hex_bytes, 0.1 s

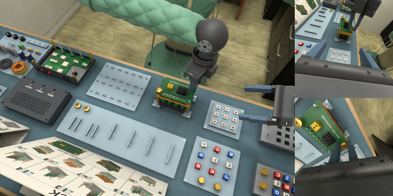R 156 592 413, 0 100 0, 68 0 73, 21. L 293 562 319, -85 41 34, 38 0 93, 96. Base. Camera 698, -1 86 52, 100 1 0

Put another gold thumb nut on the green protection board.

7FF7FC80E800800800FFF8008008008008008001FB800800800
